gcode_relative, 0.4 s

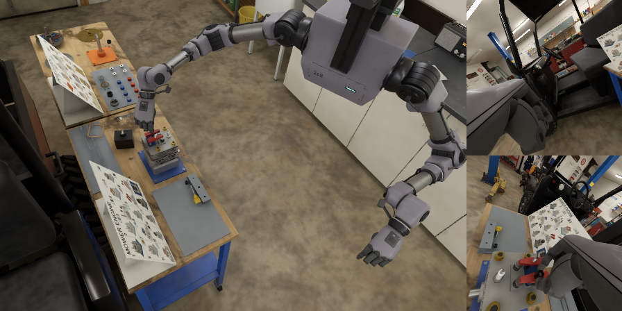R 420 -583 221, -1 0 -100, 87 50 -1, 3, tips 15 33 124, 21 59 125, 5 44 73, -11 40 65, -27 38 59. L 436 359 280, 32 -14 -94, -94 9 -34, 0, tips 21 -44 80, 20 -47 125, 5 -44 74, -11 -40 66, -27 -37 60. Base. Camera 1036 167 1256, -55 -30 -78, -57 82 9

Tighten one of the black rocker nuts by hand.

T1 G91 G1 X-1.9 Y-0.6 Z-0.6 A-0.4 B0.1 C-24.0 S2.4
T1 M100 (thumb) -0.7 -6.1 2.9
T1 M100 (index) 1.0 8.9 3.9
T1 M100 (middle) 0.0 0.1 1.9
T1 M100 (ring) 0.0 -0.5 3.0
T1 M100 (little) -0.2 0.8 2.5
